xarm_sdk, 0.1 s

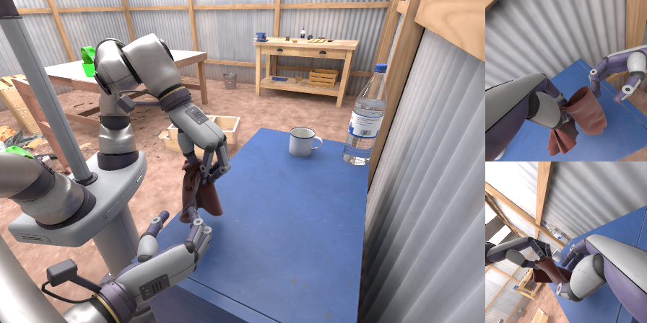R 492 -344 126, -19 98 -4, 98 18 -3, 35, tips 16 26 137, 25 77 137, 6 78 137, -14 78 134. L 517 -251 156, -6 -3 -100, -94 34 5, 0, tips 12 -48 135, 23 -58 139, 5 -71 138, -12 -56 131. Camera 658 -655 463, -11 83 -54, 99 12 -2
right.set_servo_cartesian([492.2, -343.5, 126.3, -146.1, -87.4, 66.8])
right.set_gripper_position(283)
right.move_thumb(16.5, 25.6, 136.8)
right.move_index(24.8, 77.2, 137.4)
right.move_middle(5.5, 77.5, 137.4)
right.move_ring(-14.2, 77.6, 134.2)
left.set_servo_cartesian([516.5, -251.5, 155.9, 177.2, -2.7, -109.8])
left.set_gripper_position(0)
left.move_thumb(11.8, -48.3, 135.2)
left.move_index(23.0, -58.1, 139.0)
left.move_middle(5.5, -71.0, 137.6)
left.move_ring(-12.3, -56.1, 131.1)

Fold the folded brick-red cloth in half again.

right.set_servo_cartesian([494.5, -355.4, 128.3, -146.1, -87.4, 67.3])
right.move_thumb(16.4, 25.8, 136.8)
right.move_index(24.4, 77.2, 137.4)
right.move_middle(5.5, 77.4, 137.4)
right.move_ring(-14.3, 77.7, 134.2)
left.set_servo_cartesian([516.6, -251.6, 155.9, 177.3, -2.7, -109.8])
left.move_thumb(21.3, -77.9, 120.1)
left.move_index(20.8, -32.9, 127.4)
left.move_middle(5.5, -70.0, 137.6)
left.move_ring(-12.1, -55.9, 130.9)
